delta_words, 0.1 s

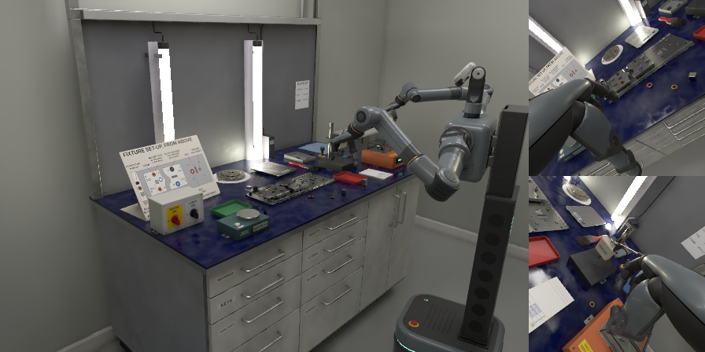R 666 480 2317, -1 100 -1, -92 -1 39, 10, tips 17 28 108, 26 65 109, 6 44 75, -13 40 67. L 313 483 1637, 1 100 1, 72 0 -69, 71, tips 17 13 122, 29 -105 123, 6 -44 75, -13 -40 67. Base. Camera 733, 0 32 95, 100 0 0

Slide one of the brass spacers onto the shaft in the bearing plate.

R right 1 away 1 tipaway 0 close 1t500500500i500500500m500500500r500500500 L right 1 up 1 tipaway 0 open 1t500500500i500500500m500500500r500500500 B499500433
